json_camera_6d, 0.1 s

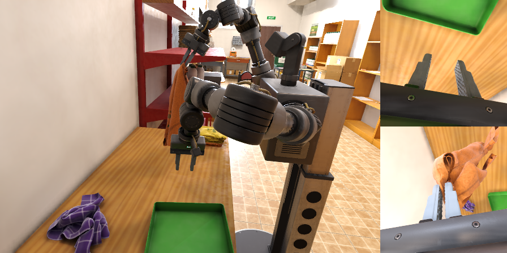R -27 -282 1018, -53 77 36, 82 57 1, 7. L -19 140 797, -11 84 54, -99 -7 -9, 40. Base. Camera 1414, 4 -93 -36
{"right": {"position": [-0.027, -0.282, 1.018], "rotation": [0.195, -0.303, 0.933, 0.824, 0.566, 0.012], "gripper": 0.007}, "left": {"position": [-0.019, 0.140, 0.797], "rotation": [0.036, 0.545, -0.837, -0.993, -0.071, -0.089], "gripper": 0.040}, "base": [0.000, 0.000, 0.000]}

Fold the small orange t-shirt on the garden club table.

{"right": {"position": [-0.027, -0.282, 1.018], "rotation": [0.194, -0.304, 0.933, 0.826, 0.564, 0.012], "gripper": 0.007}, "left": {"position": [-0.019, 0.140, 0.797], "rotation": [0.036, 0.545, -0.837, -0.993, -0.071, -0.089], "gripper": 0.040}, "base": [0.000, 0.000, 0.000]}
